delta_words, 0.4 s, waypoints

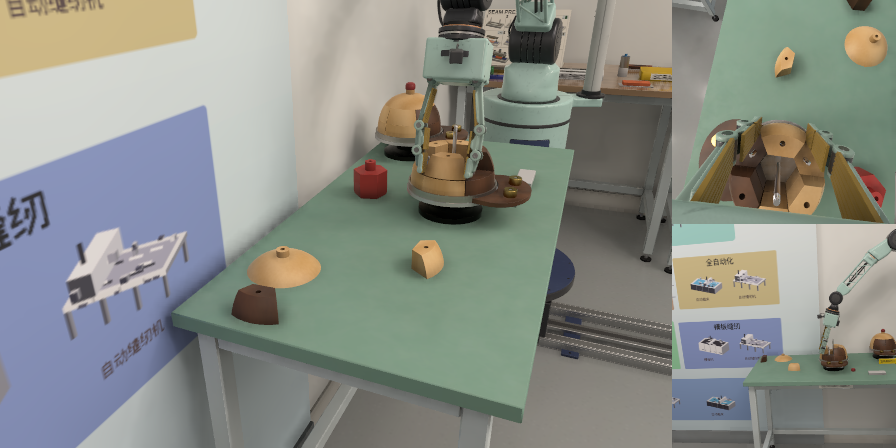R 213 377 1069, -11 96 -27, -92 1 40, 82. Base. Camera 512, -1 43 90, 100 2 0

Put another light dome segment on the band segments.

R down 2 near 1 open 10 B500500500
